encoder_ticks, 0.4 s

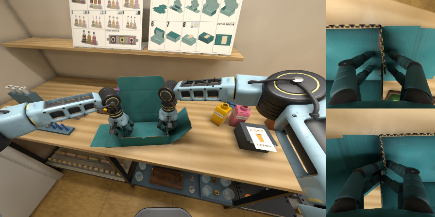R joints 107 15 -113 87 108 -73 -26, 479 -22 45, 0 0 -100, -4 100 0, 0, tips 18 2 127, 19 16 130, -19 7 127, -19 -6 126. L joints 93 51 -101 105 -90 81 146, 467 203 21, 0 -1 -100, -3 100 -1, 32, tips 19 24 131, 19 -24 132, -19 -24 131, -19 24 131. Torso joints 572. Base. Head 0 43. Camera 136 1 497, 73 0 -68, 0 -100 0
3260,2216,762,3035,3277,1220,1750,0,18,2,127,19,16,130,-19,7,127,-19,-6,126,3110,2626,904,3244,1025,2974,3709,32,19,24,131,19,-24,132,-19,-24,131,-19,24,131,572,0,0,2048,2047,2537

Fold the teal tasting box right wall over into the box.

3249,2207,769,3007,3297,1198,1729,0,18,15,120,19,-5,120,-19,-9,118,-19,9,117,3107,2625,901,3240,1019,2973,3723,16,19,15,131,19,-16,131,-19,-15,131,-19,18,131,572,0,0,2048,2046,2537
